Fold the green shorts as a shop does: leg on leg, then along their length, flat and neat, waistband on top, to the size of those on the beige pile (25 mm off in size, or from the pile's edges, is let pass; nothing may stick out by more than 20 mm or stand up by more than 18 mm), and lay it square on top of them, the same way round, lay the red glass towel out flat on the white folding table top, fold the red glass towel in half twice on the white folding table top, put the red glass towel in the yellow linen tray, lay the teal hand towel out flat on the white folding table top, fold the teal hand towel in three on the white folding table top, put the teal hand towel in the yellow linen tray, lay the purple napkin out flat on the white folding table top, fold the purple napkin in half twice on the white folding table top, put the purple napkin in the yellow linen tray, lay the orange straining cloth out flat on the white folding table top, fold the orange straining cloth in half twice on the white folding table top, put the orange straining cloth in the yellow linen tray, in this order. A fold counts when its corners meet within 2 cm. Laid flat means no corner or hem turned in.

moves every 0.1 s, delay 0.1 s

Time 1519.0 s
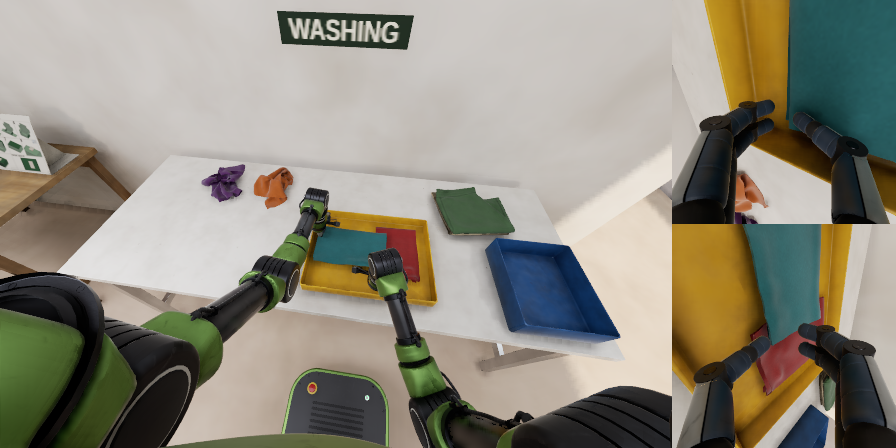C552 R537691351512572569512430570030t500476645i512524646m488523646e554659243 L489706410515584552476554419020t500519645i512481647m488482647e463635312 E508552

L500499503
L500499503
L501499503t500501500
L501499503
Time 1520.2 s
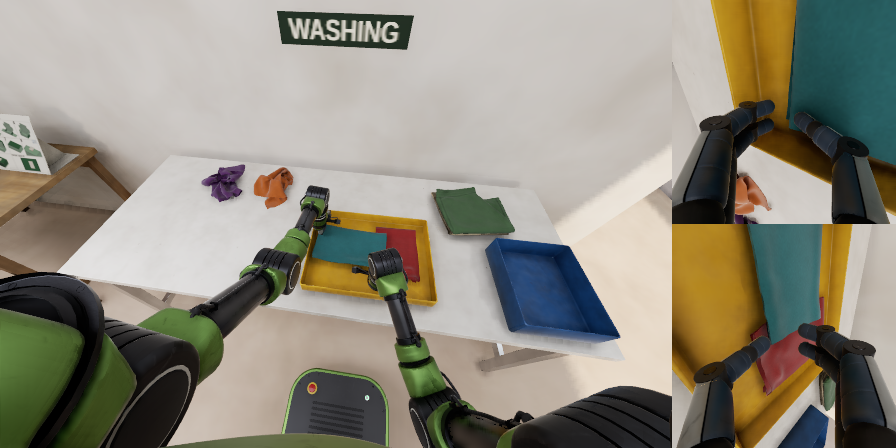C552 R537691351512572569512430570030t500476645i512524646m488523646e554659243 L489706413515584552476554419021t500520645i512481647m488482647e464632316 E508552

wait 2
R500498499 L500493499
R501496499 L499486498501501500500
R503493499 L498478494503500499500t500500501
R506491498 L496473489505500499500t500499500
R512491497 L494472481506499498500
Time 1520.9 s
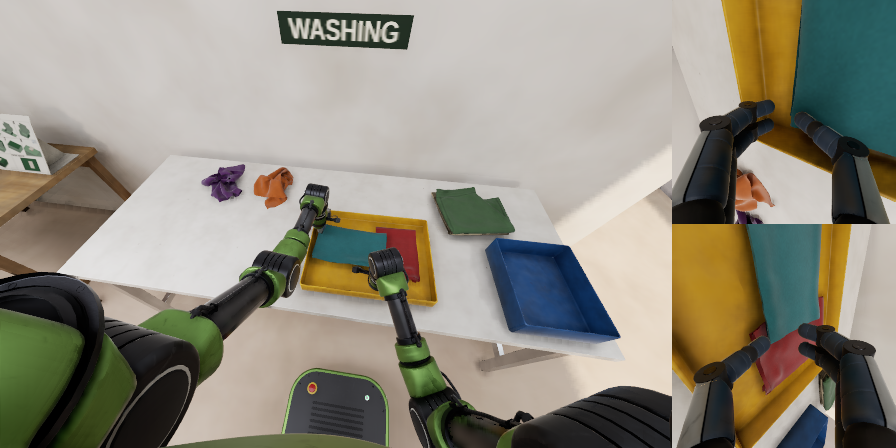C552 R538690351512572569512430570030t500476645i512524646m488523646e554659243 L489702413516584553476555420022t500520646i512481647m488482647e463634314 E508552

R519493495 L493474475506498498500
R524495495 L492478470507498498500
R525495495 L491482468507498498500
R525496496t500503499i500497499m500497499 L490486467506499498500
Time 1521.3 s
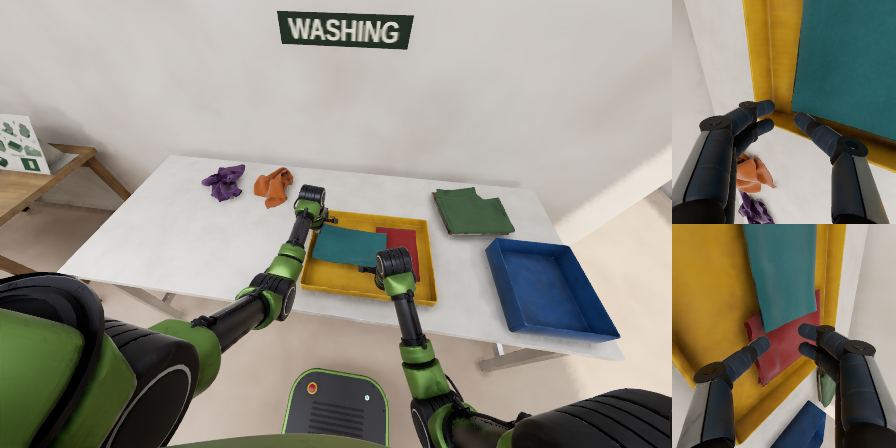C552 R543687350512572569512430570030t500476645i512524646m488523646e555659242 L486693406516579559478561424021t500519646i512481647m488482647e460644302 E508552

R524496496501499500500t500502500i500498500m500498500 L488488467505499499500
R522496497502497499500t500503500i500498500 L486490467504499499500
R521496498502497499500t500501501i500498501m500499501 L485491468504499499500
R521496498502497499500t500502500i500498500m500498500 L484492468504499499500
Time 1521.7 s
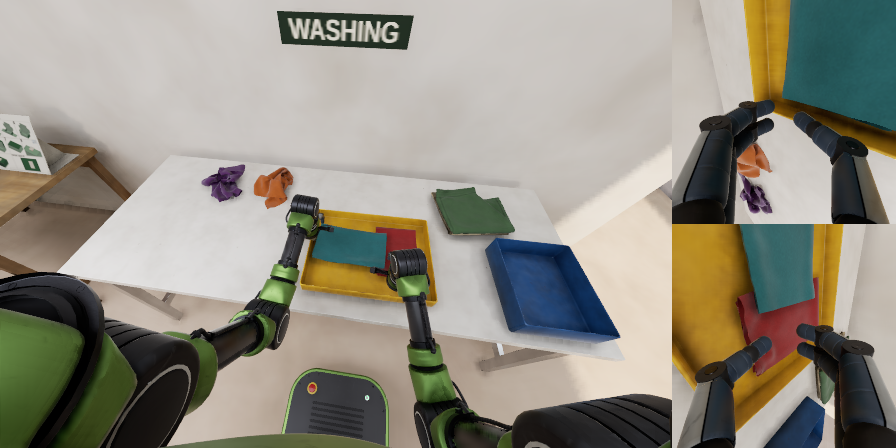C552 R552686349510571570512430570027t500478645i512522646m488522646e556659240 L482689395517575564481567428021t500519646i512481647m488482647e456651288 E508552

R520496499502498500500t500500501 L483493468504500499500
R519497499502497500500t500504499i500497499m500497499 L482494468503500499500
R518498500t500500501i500499500m500499500 L481495469503500499500
R518498501502498499500t500504499i500497500m500497500 L481496469503499499500
